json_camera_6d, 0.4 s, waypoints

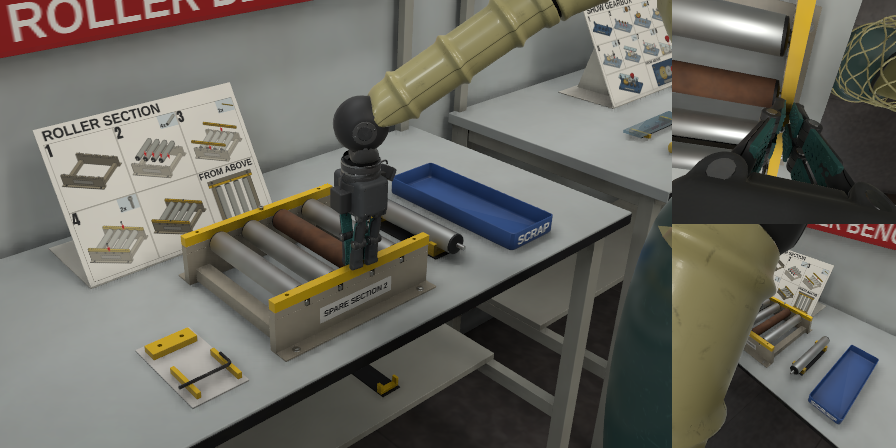R 40 50 1325, 1 88 47, 55 39 -74, 9. Camera 783, -1 -88 -47
{"arm": {"position": [0.040, 0.050, 1.325], "rotation": [0.836, -0.262, 0.482, 0.549, 0.391, -0.739], "gripper": 0.009}}

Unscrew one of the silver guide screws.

{"arm": {"position": [0.036, 0.049, 1.327], "rotation": [0.512, -0.407, 0.756, 0.859, 0.239, -0.453], "gripper": 0.000}}
